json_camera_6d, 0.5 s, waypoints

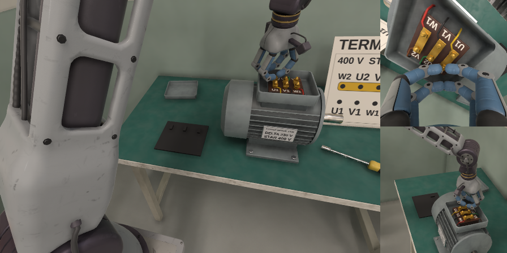R 240 -152 589, 12 63 77, -91 37 -17, 5, tips 19 -10 130, 18 11 131, -18 6 130, -18 -6 130. Base. Camera 535, -7 -73 -68
{"arm": {"position": [0.240, -0.152, 0.589], "rotation": [0.390, 0.682, -0.619, -0.914, 0.370, -0.167], "gripper": 0.005, "thumb": [0.019, -0.010, 0.130], "index": [0.018, 0.011, 0.131], "middle": [-0.018, 0.006, 0.130], "ring": [-0.018, -0.006, 0.130]}, "base": [0.000, 0.000, 0.000]}

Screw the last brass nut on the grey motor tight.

{"arm": {"position": [0.246, -0.153, 0.590], "rotation": [0.069, 0.748, -0.660, -0.965, 0.218, 0.146], "gripper": 0.000, "thumb": [0.019, -0.007, 0.129], "index": [0.018, 0.004, 0.128], "middle": [-0.018, 0.004, 0.128], "ring": [-0.018, -0.003, 0.128]}, "base": [0.000, 0.000, 0.000]}
